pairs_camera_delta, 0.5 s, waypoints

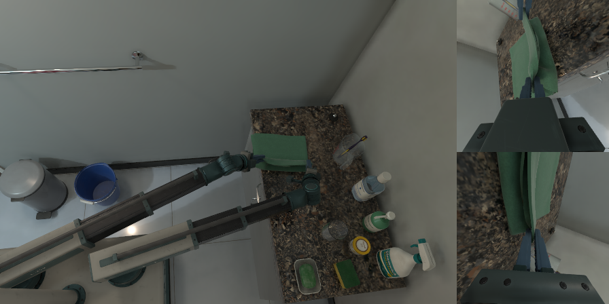R 355 51 1284, 19 -44 88, 10 -88 -46, 6. L 148 28 1279, 65 -9 75, -17 95 27, 6. Camera 2075, 7 -44 -90

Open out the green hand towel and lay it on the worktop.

R: position x=+0 y=+23 z=-3 rotation rx=-2.4 ry=-0.4 rz=-0.9 grip=-1 | L: position x=-1 y=+24 z=-4 rotation rx=-4.7 ry=+0.5 rz=+0.4 grip=-1
